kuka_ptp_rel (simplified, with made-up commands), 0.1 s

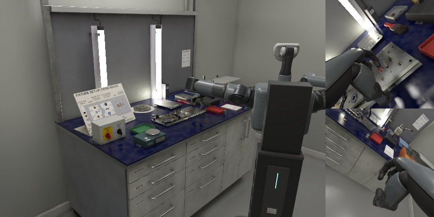R joints 68 82 -59 127 95 -52 4, 520 -121 175, 0 1 -100, 54 84 0, 10, tips 17 28 108, 26 65 109, 6 44 75, -13 40 67. L joints 36 95 -56 106 48 -64 95, 562 529 69, 3 2 -100, -59 -81 -4, 39, tips 17 -6 121, 27 -79 112, 6 -44 75, -13 -41 66. Torso joints 637. Base. Camera -1460 244 733, 91 26 -32, 27 -96 0

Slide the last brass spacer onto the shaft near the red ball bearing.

R: GRIP(10.1)
L: PTP_REL {A1 -2.73, A2 5.05, A3 -0.66, A4 5.11, A5 -1.65, A6 4.84, A7 1.53}
L: GRIP(24.9)
L: SET_thumb({thumb_x -0.7, thumb_y -2.5, thumb_z -1.6})
L: SET_index({index_x -0.2, index_y 4.2, index_z -0.3})
